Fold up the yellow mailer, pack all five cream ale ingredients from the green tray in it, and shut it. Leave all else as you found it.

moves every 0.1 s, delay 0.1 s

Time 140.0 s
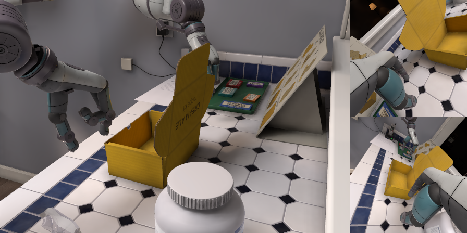C524 R459578401506600506571492570031t521522654i522593654m509554593e335546340 L531595510499600499433500574030t521477654i522407655m508446593e440520613

L550521540501472499500
L551522541501472499500e508503488
L549521538501474499500e510503485
L532512523501484498500e507502489
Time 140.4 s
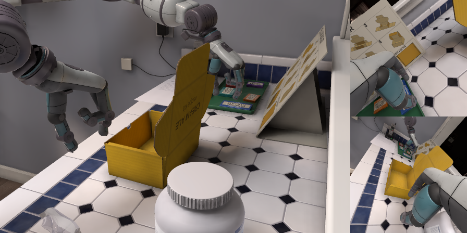C524 R459578401506600506571492570031t521522654i522593654m509554593e335545340 L549602524498600499411499546030t521477654i522407655m508446593e443522608

L511506509
hold
L498501500
hold
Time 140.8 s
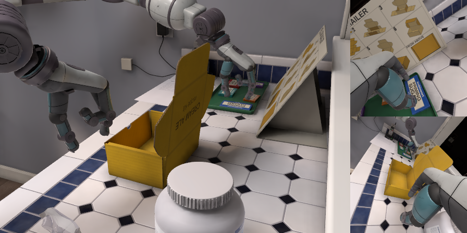C524 R459578400506600506571492570031t521522654i522593654m509554593e335545340 L555604528500600500407500538030t521477654i522407655m508446593e443522608

hold
hold
R501500500
hold
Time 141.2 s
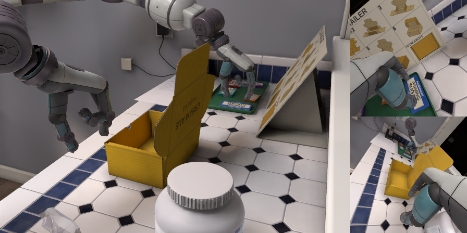C524 R459578400506600506571492570031t521522654i522593654m509554593e336545340 L555605528500600500407500538030t521477654i522407655m508446593e443522608

hold
hold
hold
L500502501t500495500i500504500
L500504502t500492500i500507500
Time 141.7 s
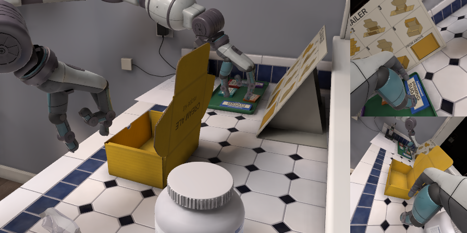C524 R459578400506600506571492570031t521522654i522593654m509554593e336545340 L555605528500600500407500538030t521477654i522407655m508446593e443522608

L501505502t500489500i501510500
L501505501t500489500i501511500
L501505501t500495500i501511500
L501505501500501500500t500496500i500506500
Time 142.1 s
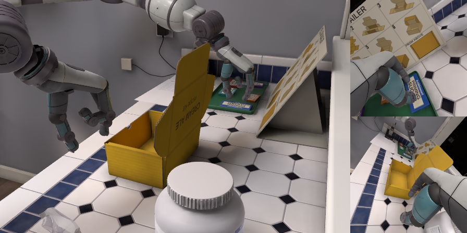C524 R459578401506600506571492570031t521522654i522593654m509554593e336545340 L555607529500600500407500538010t521464654i523420655m508446593e443523607

L500505501t500497499i500503499
L500506500t501489497i501509497m500500497
L500507500t500498500i500501500m501500500
L500506500t500496499i500504499m500500499
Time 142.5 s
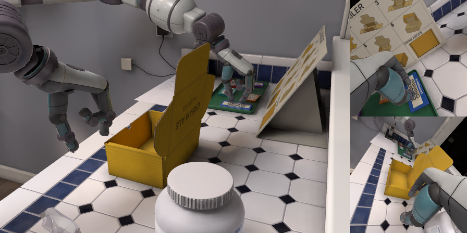C524 R459578401506600506571492570031t521522654i522593654m509554593e336545340 L555609529500600500408500539000t522457652i524427653m508446592e443524607

L496504502t501491497i502509497m500500497
L491502503t500502501i500497501m500500501
L489501504t500506502i499494502
L490501504t499510503
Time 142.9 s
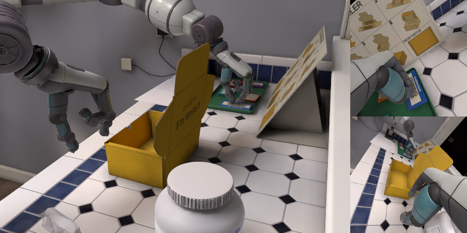C524 R459578400506600506571492570031t521522654i522593654m509554593e336545340 L552610530500600500408500539000t522456653i525427654m509446592e442524610

L490502505t499507501i499496501
L490502505t499505501i499498501
L494496503e497495505
L498490502t500501500
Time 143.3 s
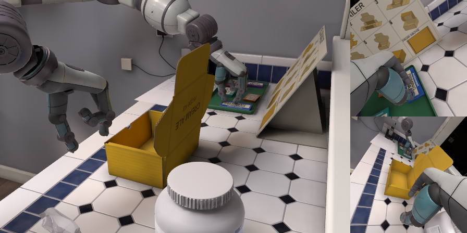C524 R459578400506600506571492570031t521522654i522593654m509554593e336546340 L549609532500600500408500539009t521463654i523422656m509446593e440524613

L500484500t500497500i500501500
L500485500t500497499i500501499
L500490500i500501499
hold
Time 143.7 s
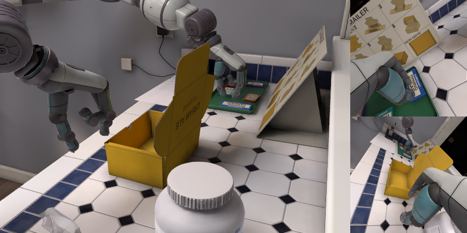C524 R459578400506600506571492570031t521522654i522593654m509554593e336546340 L549604532500600500408500539006t521461653i524424655m509446593e439522614

Lt500499500
hold
hold
hold
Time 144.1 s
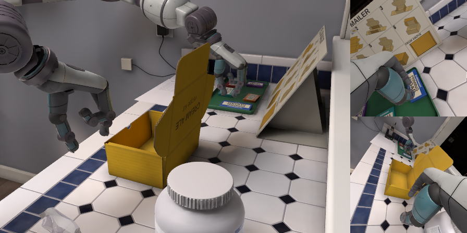C524 R459578400506600506571492570031t521522654i522593654m509554593e336546340 L549604532500600500408500539004t521460653i524424655m509446593e439522614

L499499500
hold
L500499500
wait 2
L512500494
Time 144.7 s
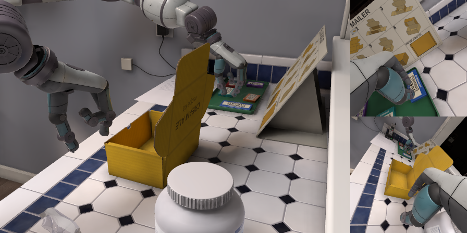C524 R459578400506600506571492570031t521522654i522593654m509554593e336546340 L549603532500600500408500539004t521459653i524424655m509446593e439522614

L523500489
L518500490
L507501496
hold
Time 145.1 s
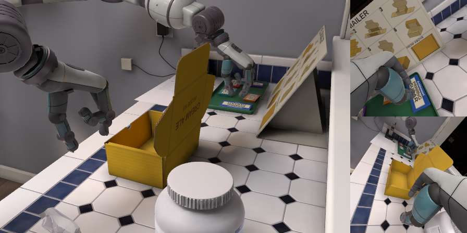C524 R460578400506600506571492570031t521522654i522593654m509554593e336546340 L555603528500600500408500539004t521459653i524424655m509446593e443522608

hold
hold
hold
L501502499
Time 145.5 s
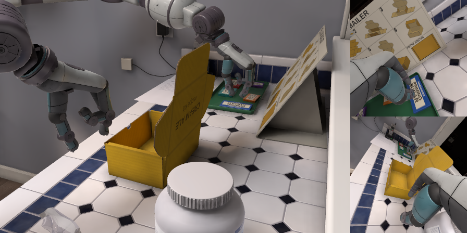C524 R459578401506600506571492570031t521522654i522593654m509554593e336546340 L555603529500600500408500539004t521459653i524424655m509446593e443522608

hold
hold
hold
L500504501
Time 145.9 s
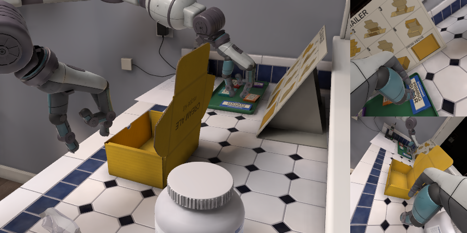C524 R459578401506600506571492570031t521522654i522593654m509554593e336546340 L555603529500600500408500539004t521459653i524424655m509446593e443523608

L500508501e501498498
L500510501e502501498
L500508501e501502499
L499510502
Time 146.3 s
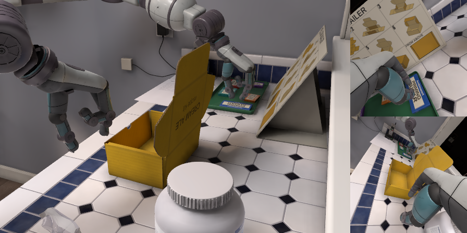C524 R459578400506600506571492570031t521522654i522593654m509554593e336546340 L555608529500600500408500539004t521459653i524424655m509446593e443523607

L500505501
L499507500
L500506500
L499503504
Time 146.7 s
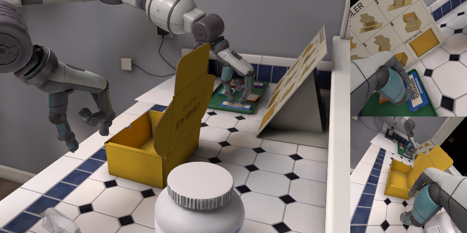C524 R459578401506600506571492570031t521522654i522593654m509554593e336546340 L555610529500600500408500539004t521459653i524424655m509446593e443524607

L497501508
L495501511
L495501511
L496502511t500501500
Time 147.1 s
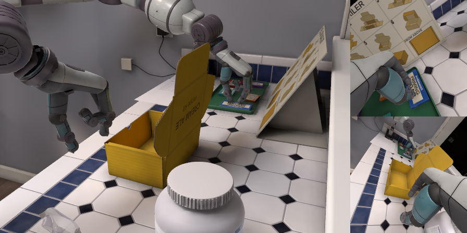C524 R459578400506600506571491570031t521522654i522593654m509554593e336546340 L553610532500600500408500539004t521459653i524424655m509446593e441524611

L496501510i500501501
L497495506
L499489502
L501485500
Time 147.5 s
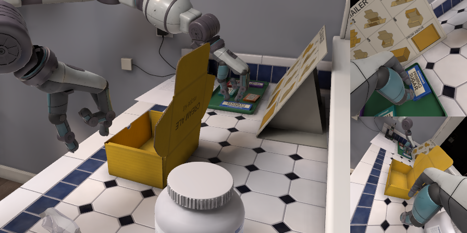C524 R459578401506600506571492570031t521522654i522593654m509554593e336546340 L552608536500600500408500539005t521460653i524425656m509446593e440524613

L501485500i500500499
L500490500
hold
Li500499500
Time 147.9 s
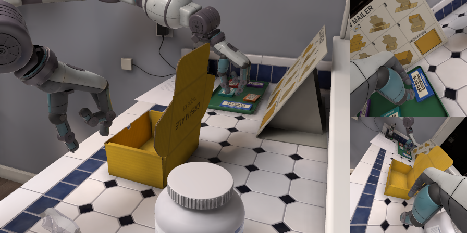C524 R459578400506600506571492570031t521522654i522593654m509554593e336546340 L552604536500600500408500539004t521460653i524425655m509446593e439523614

hold
L501501498
L505500486e507496489
L509500476
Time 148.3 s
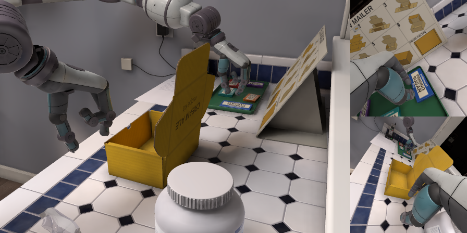C524 R459578401506600506571492570031t521522654i522593654m509554593e336545340 L553604534500600500408500539005t521460653i524424655m509446593e440522612

L507500480
hold
L500500500500500500500
hold
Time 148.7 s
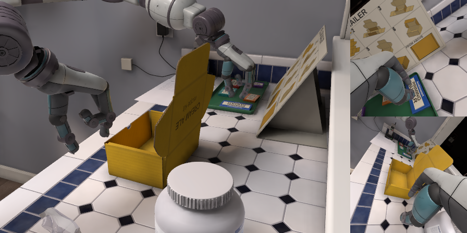C524 R459578400506600506571492570031t521522654i522593654m509554593e336545340 L555604529500600500408500539005t521460653i524424655m509446593e443522608

L500500501
L500504500
L501507500
L501509501
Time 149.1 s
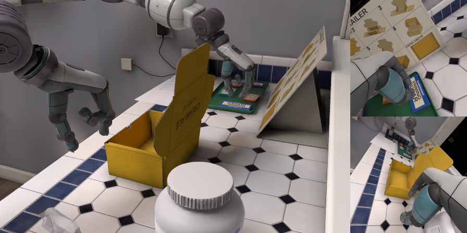C524 R459578400506600506571492570031t521522654i522593654m509554593e336545340 L555605529500600500408500539005t521460653i524424655m509446593e443523608

L500509501
L499508501
L500507500
L500506500
